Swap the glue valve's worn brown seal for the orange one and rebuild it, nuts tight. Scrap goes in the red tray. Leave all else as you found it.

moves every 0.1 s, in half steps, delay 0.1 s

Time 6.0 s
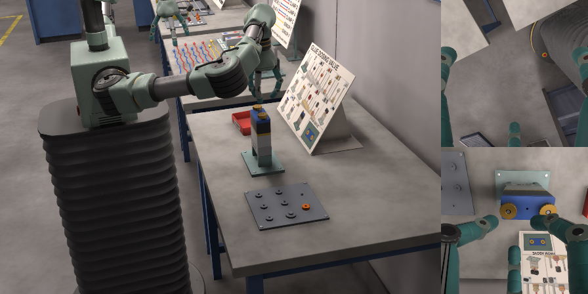C527 R522649636500600500532500595045t500469646i527515646m473515646e495609574 L441631759500600500526500403142t500582647i571459647m429459647e376574786

R497504495500506500500
R496512493500514500500
R494528489500528500500
R492542486500540500500
R494554485500544500500
R494558485500538500500
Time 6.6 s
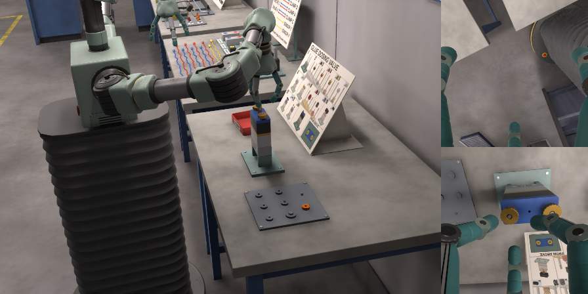C527 R521653635500600500545500589045t500469646i527515646m473515646e495613573 L441631759500600500526500403142t500582647i571459647m429459647e376574786

R495548491500524500500
R495536496
R497518499
hold
hold
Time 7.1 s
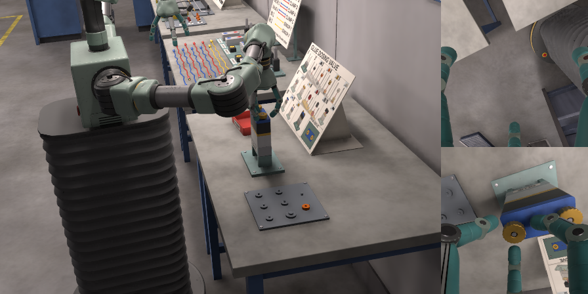C527 R521663633500600499560501580045t500469646i527515646m473515646e496621570 L442631759500600500526500403142t500582647i571459647m429459647e376574786

hold
Rt500508500i493496500m507496500
R498498496502498499500t500503499i498499499m503498499
R498498496502496499500t500510497i487493495m513492495
R499498498500490500500t500504500i496498500m504498500
R497498499500482500500t500502501i499499501
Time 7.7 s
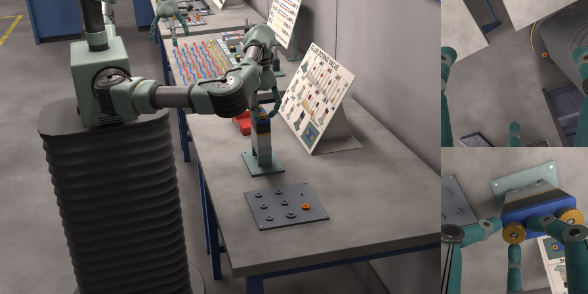C527 R521663633500600500559500581033t500475645i521512645m479512645e495621570 L442631759500600500526500403142t500582647i571459647m429459647e376574786

R497498499500470500500t500501502i505503502m495503502
R497498499500454500500i501500501m500500501
R499496498500436500500t500510496i487493495m513492494
R499496498500412500500t500518490i475485486m526485485
R497496499500390500500t500523486i471483480m530483479
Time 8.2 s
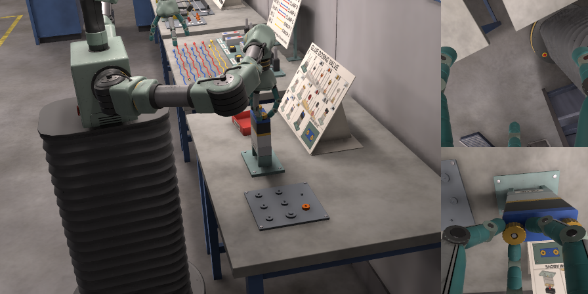C527 R521663633500600500536500593027t500479646i519511646m481511646e495620570 L441631759500600500526500403142t500582647i571459647m429459647e376574786

R497496499500376500500t500522487i473485481m529484480
R497494499500370500500i474485482m528484481
R497494499502370499500t500521488
R497494499502370499500
R497494499500370500500
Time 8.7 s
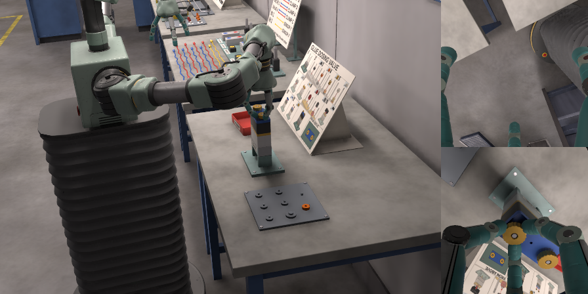C527 R521663633500600500450500587023t500481645i517509645m483510645e494615569 L442631759500600500526500403142t500582647i571459647m429459647e376574786

R497494499500370500500
R497494499500370500500
R497494499500370500500
R497494499500370500500t500521489i473486482m527483481
R497494499500370500500
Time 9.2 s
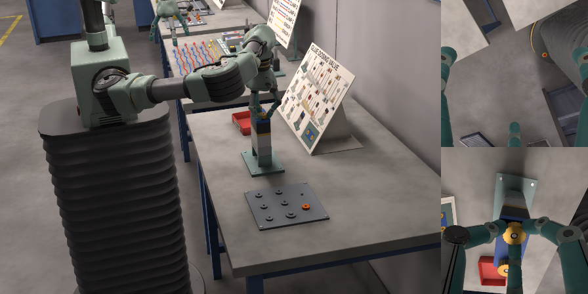C527 R521663633500600500400500507023t500481645i517509645m483510645e493610569 L442631759500600500526500403142t500582647i571459647m429459647e376574786

R497494499502370499500
R497494499502370499500
R497494499502370499500
R497494499500370500500
R497494499500370500500
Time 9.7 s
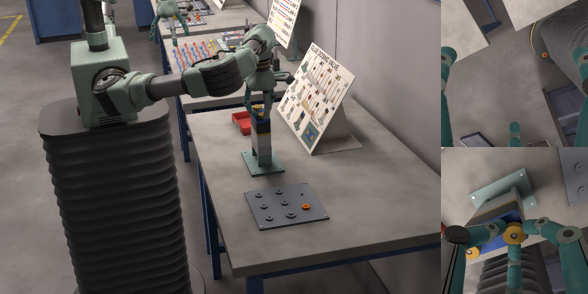C527 R521663633500600500438500421023t500481645i517509645m483510645e492606569 L442631759500600500526500403142t500582647i571459647m429459647e376574786

R496496500500370500500
R497496499500370500500
R497494499500370500500
R497494499500370500500m526482481
R497494499500370500500
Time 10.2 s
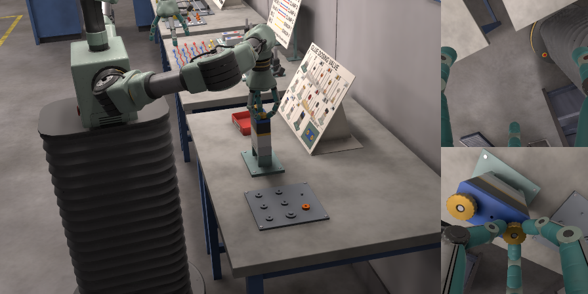C527 R521663633500600500531500405023t500481645i517509645m483510645e491603569 L442631759500600500526500403142t500582647i571459647m429459647e376574786

R497494499502370499500
R497494499500370500500
R496496497500370500500
R497496499500376500500
R497496499500412500500
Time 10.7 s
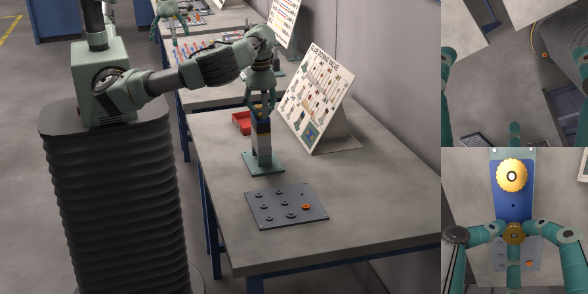C527 R521663633500600500596500473023t500480645i516510645m482509645e490600570 L442631759500600500526500403142t500582647i571459647m429459647e376574786

Ri475484482m528484481
hold
hold
hold
R496496497500506500500t500511495i486492492m515491492
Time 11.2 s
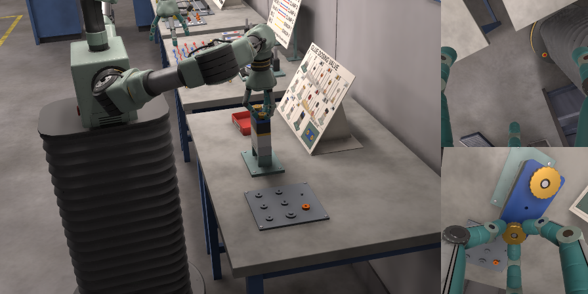C527 R521663633500600500599500511023t500480645i517509645m483509645e490599570 L442631759500600500526500403142t500582647i571459647m429459647e376574786

R496496497500518500500t500501500i499500500m500499500
R496496497500556500500t500499500i501501500m499500500
R497496499500596500500t500497500i501501500m497500500
R497498499500624500500i501501499m498500499
R499498498500634500500
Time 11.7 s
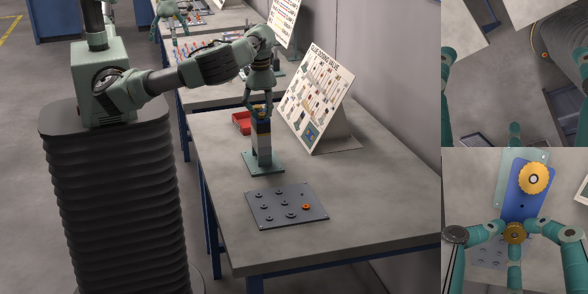C527 R521663633500600500599500483027t500478646i519510645m481511646e490600570 L441631759500600500526500403142t500582647i571459647m429459647e376574786

R499498498502636499500
R498498496500636500500
R497498499500636500500m499501501
R497498499500636500500
R497498499500636500500
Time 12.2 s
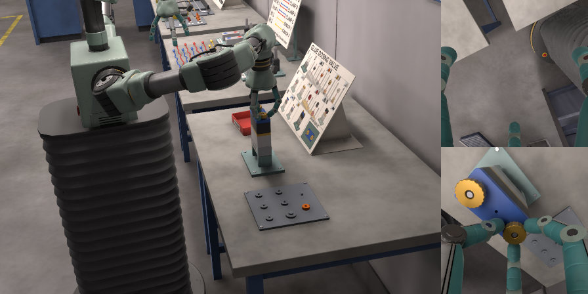C527 R521663633500600500538500407030t500477646i520511644m479511645e491603569 L442631759500600500526500403142t500582647i571459647m429459647e376574786

R496498497499636498500i500501501
R496498497500638500500
R497498499500638500500
R499498498500638500500t500499500
R499498498499636498500t500498500i501501500m499501500
